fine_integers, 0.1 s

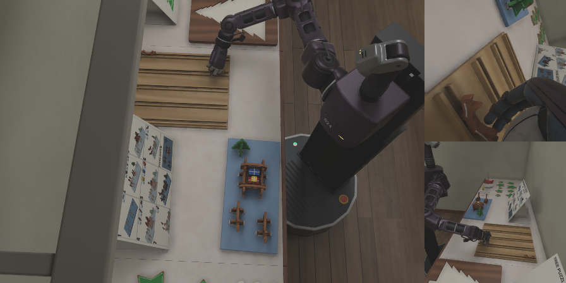R 219 -525 39, 32 -24 -91, 61 79 1, 19, tips 12 23 104, 20 55 105, 6 55 105, -8 33 56, -18 33 50. Base. Camera 757 178 1485, -22 -29 -93, -80 60 0
21897,-52505,3862,8912,25901,-1778,1908,1248,2330,10442,1962,5530,10547,564,5466,10499,-844,3330,5568,-1786,3288,4997,0,0,0

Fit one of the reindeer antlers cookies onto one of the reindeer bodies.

21853,-52485,3502,8910,25904,-1790,1919,1241,2327,10468,1943,5567,10545,576,5513,10494,-847,3314,5492,-1780,3314,4950,14,-6,0
